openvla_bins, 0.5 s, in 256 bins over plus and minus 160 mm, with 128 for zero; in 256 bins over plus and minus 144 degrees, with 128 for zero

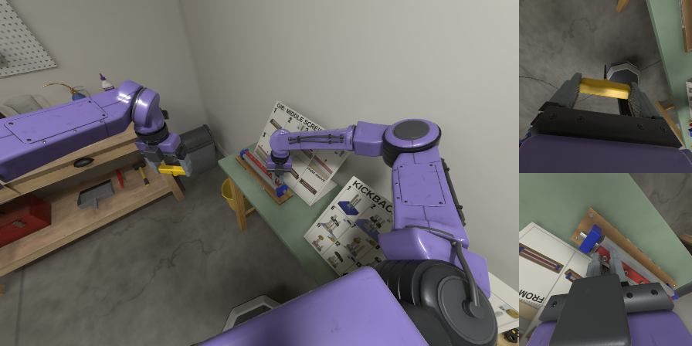R 76 26 767, 0 65 76, -100 -4 4, 18. L -259 -11 538, -1 65 76, 100 7 -5, 83. Base. Camera 690, 0 -65 -76

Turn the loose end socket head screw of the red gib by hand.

129 128 129 128 98 93 48 128 128 128 128 128 128 199 128 128 128
